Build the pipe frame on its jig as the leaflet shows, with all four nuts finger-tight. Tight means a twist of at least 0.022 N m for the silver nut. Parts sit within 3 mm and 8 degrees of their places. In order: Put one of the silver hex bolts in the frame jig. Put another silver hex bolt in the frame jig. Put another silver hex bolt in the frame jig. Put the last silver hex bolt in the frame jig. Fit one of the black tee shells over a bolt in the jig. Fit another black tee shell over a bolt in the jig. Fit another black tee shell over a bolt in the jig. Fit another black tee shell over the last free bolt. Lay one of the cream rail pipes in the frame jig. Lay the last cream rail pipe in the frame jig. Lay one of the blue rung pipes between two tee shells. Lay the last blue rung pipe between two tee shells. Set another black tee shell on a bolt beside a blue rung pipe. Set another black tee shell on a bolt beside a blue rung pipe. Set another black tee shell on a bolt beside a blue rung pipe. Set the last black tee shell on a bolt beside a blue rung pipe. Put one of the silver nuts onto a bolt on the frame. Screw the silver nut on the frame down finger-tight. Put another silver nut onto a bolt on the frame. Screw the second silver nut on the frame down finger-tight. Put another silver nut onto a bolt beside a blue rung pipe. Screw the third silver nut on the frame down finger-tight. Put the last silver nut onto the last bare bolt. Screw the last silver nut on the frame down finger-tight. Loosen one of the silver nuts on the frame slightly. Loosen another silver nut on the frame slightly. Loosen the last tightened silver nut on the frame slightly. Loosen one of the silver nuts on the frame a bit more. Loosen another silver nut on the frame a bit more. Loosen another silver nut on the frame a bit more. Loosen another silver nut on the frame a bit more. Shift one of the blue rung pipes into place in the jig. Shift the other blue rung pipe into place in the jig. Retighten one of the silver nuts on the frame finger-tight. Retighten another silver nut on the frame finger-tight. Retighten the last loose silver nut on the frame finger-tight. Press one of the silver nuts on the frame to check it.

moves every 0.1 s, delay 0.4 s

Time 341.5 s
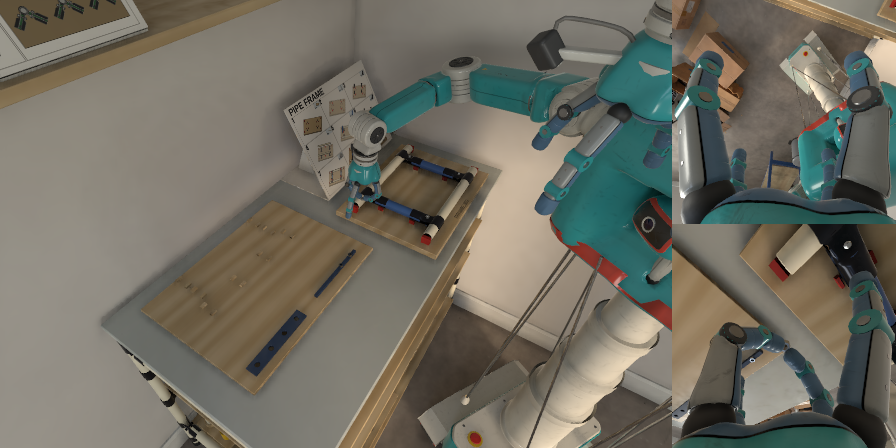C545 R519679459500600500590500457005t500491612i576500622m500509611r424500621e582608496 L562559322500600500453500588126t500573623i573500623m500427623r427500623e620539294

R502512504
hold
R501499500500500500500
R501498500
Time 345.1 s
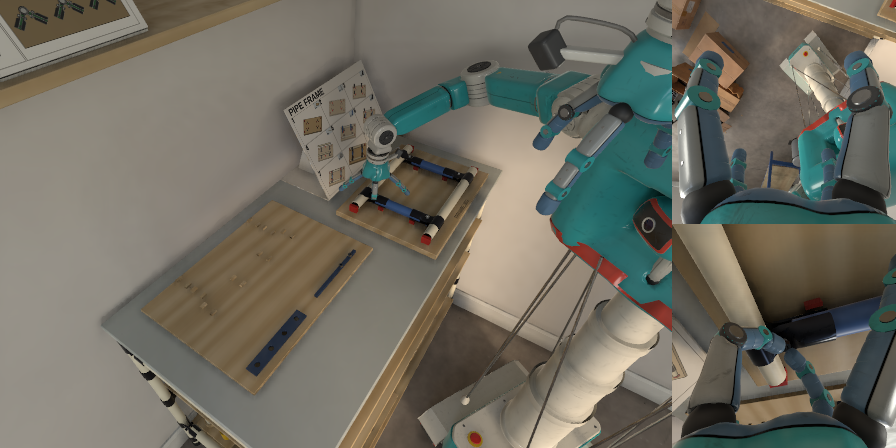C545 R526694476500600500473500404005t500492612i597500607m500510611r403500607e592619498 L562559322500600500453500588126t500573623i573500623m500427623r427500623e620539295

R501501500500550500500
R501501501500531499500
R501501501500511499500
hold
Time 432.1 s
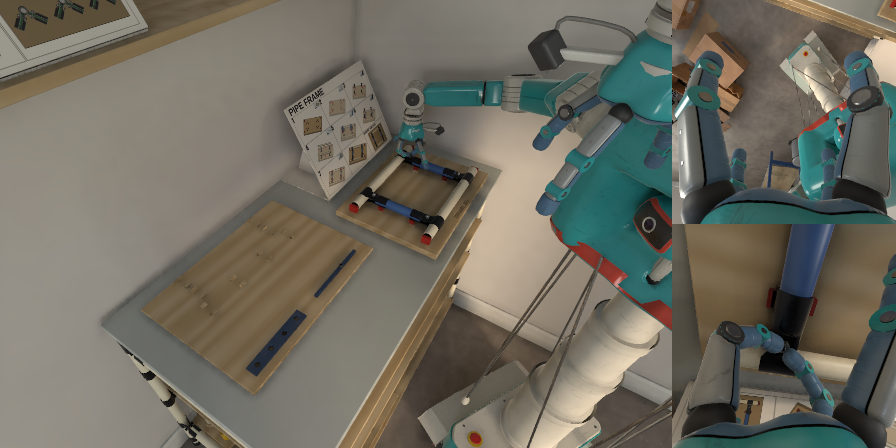C545 R558694527506600497403505477005t500490611i596500608m500508610r404500608e620626500 L562559322500600500453500588126t500573623i573500623m500427623r427500623e620539294

R501498500497444502500m500499498
R501498501497442502500
R500498500497442502500
R500498500497442502500
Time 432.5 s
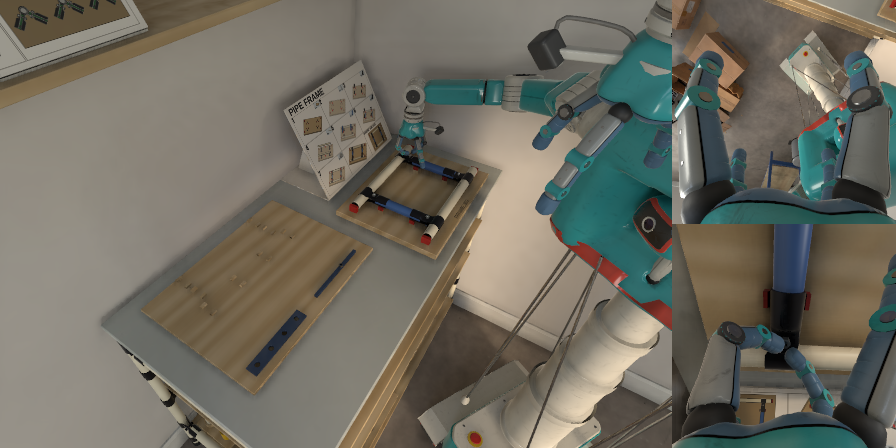C545 R558692527506600496412503453006t500491611i596500608m500510613r404500608e620624501 L562559322500600500453500588126t500573623i573500623m500427623r427500623e620539294

R500499500496442502500
R501500500496446502500
R501499501498466502500
hold
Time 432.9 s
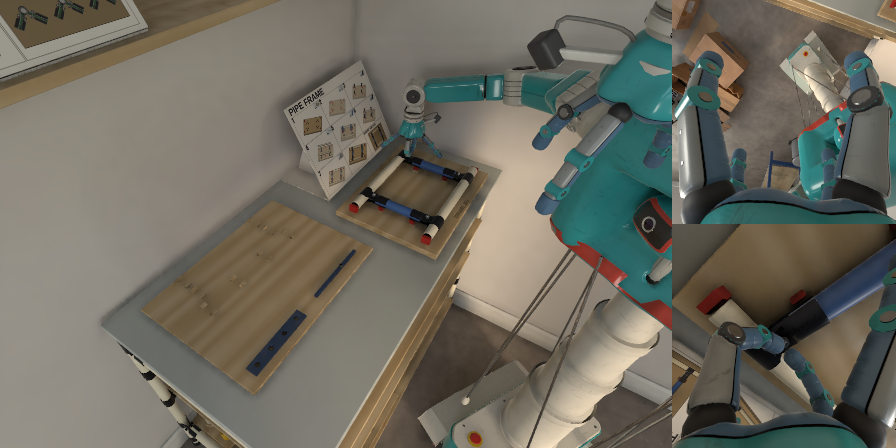C545 R558692527506600497480498402005t500491611i596500608m500509611r404500608e620620503 L562559322500600500453500588126t500573623i573500623m500427623r427500623e620539294

R500498500
R500499500500500500500
hold
hold
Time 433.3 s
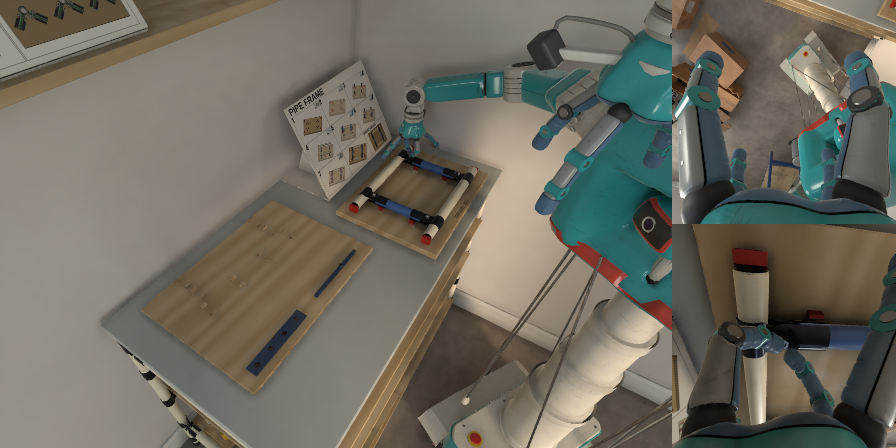C545 R558692527506600496532495405005t500491611i596500608m500509611r404500608e620618503 L562559322500600500453500588126t500573623i573500623m500427623r427500623e620539294

R500502500
R500505499500504500500
R500504499501525499500
R500501500503547498500t500499501
R501501500504557498500
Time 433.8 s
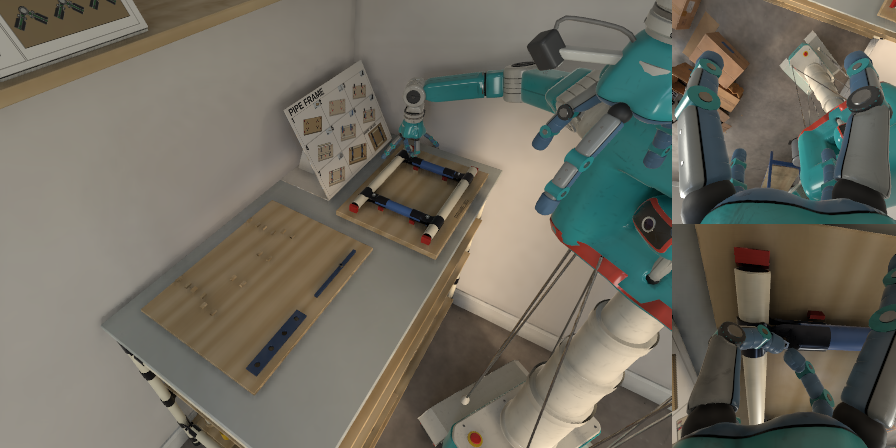C545 R558693527506600496532495405005t500491611i596500608m500509611r404500608e619619503 L562559322500600500453500588126t500573623i573500623m500427623r427500623e620539294

R501501500503559498500
R501501500503559497500t500498502
R501501500503559497500m500501502
R501501501503558498500
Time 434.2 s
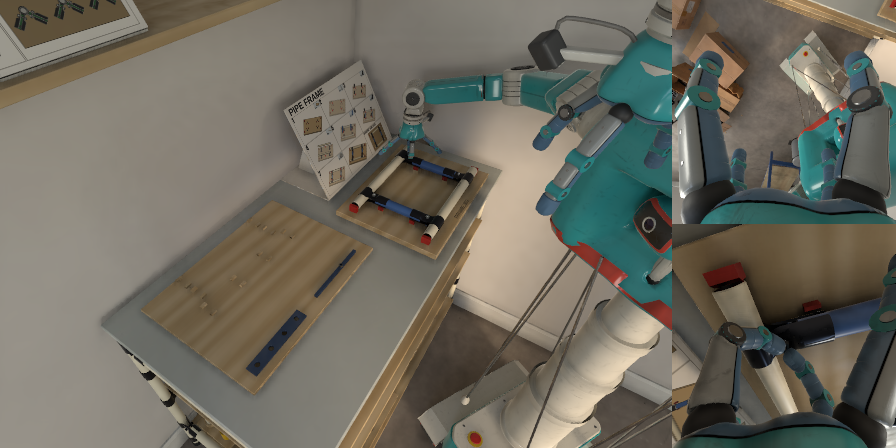C545 R558694527506600497474498403003t500492610i596500608m500509610r404500608e620621502 L562559322500600500453500588126t500573623i573500623m500427623r427500623e620539294

R501500501503554498500t500497503m500502503
R501496500502535498500
R501493500500509499500
R501494501499478501500t500499501
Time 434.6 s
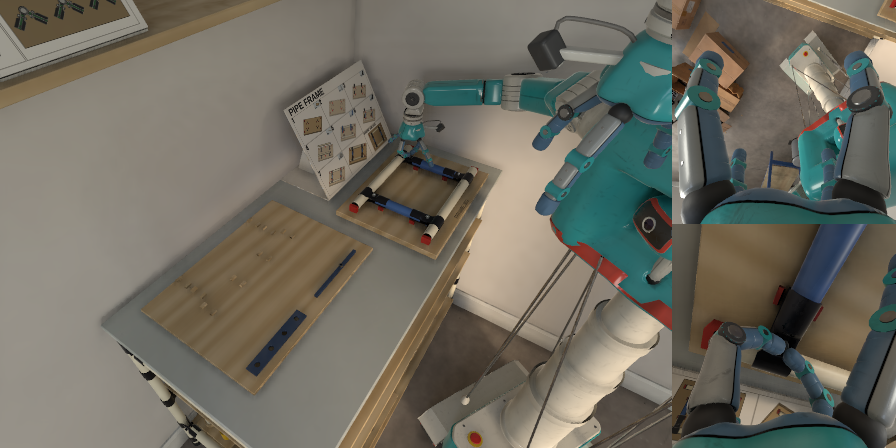C545 R558694527506600496409504458003t500492610i596500608m500508610r404500608e620625501 L562559322500600500453500588126t500573623i573500623m500427623r427500623e620539294

R501495500498453502500t500501499m500500499
R500497500497443502500
R500498500496442502500
R500499500496442502500t500501499
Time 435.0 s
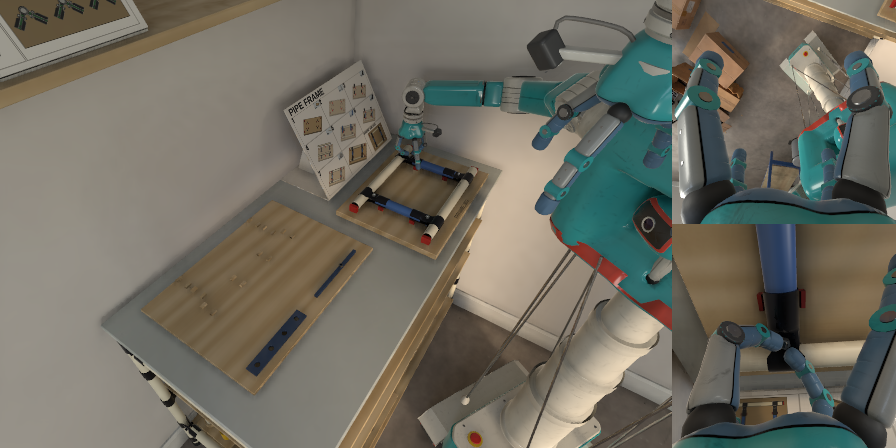C545 R558692527506600496404505473007t500489613i596500608m500510613r404500608e620625501 L562559322500600500453500588126t500573623i573500623m500427623r427500623e620539294

R500498500496442502500
R500498500497442503500
R501500500497446503500
R501503500498467501500
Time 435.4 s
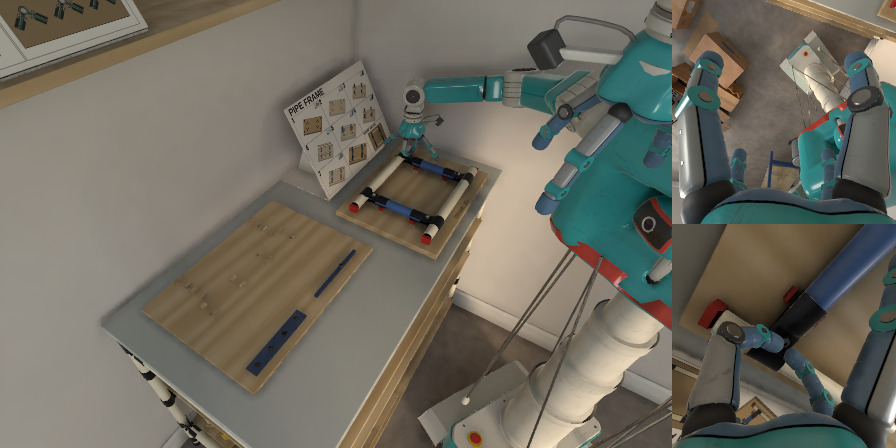C545 R558692527506600496459499409006t500490612i596500608m500510611r404500608e620621502 L562559322500600500453500588126t500573623i573500623m500427623r427500623e620539294

R500506501500493500500
R500504500501523499500
R500501500502546498500
R501500500503556498500
